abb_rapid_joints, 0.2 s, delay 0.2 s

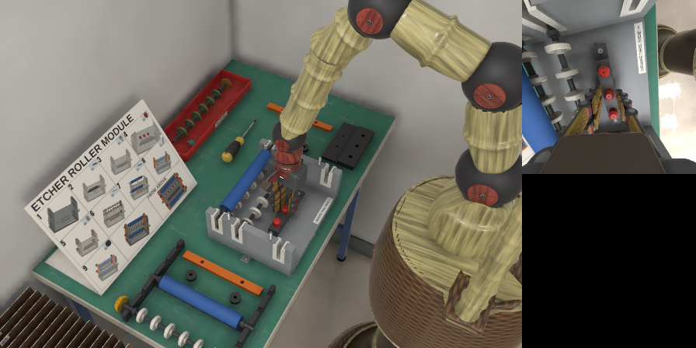R joints 0 14 47 102 0 16 101, 461 4 47, 0 0 -100, -99 17 0, 29. Torso joints 361. Base. Camera 95 818 1232, 31 -57 -76, -88 -48 0
MoveAbsJ [-0.5,14.4,47.4,102.2,-0.4,16.0,100.5], vmax, fine, tool0;
g_MoveTo 28.9;
Set_torso [360.9];
Set_base [0.0,0.0,0.0];

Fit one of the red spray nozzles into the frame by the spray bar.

MoveAbsJ [-0.4,12.3,46.5,103.4,-0.4,17.7,100.4], vmax, fine, tool0;
Set_base [-0.1,0.0,0.0];
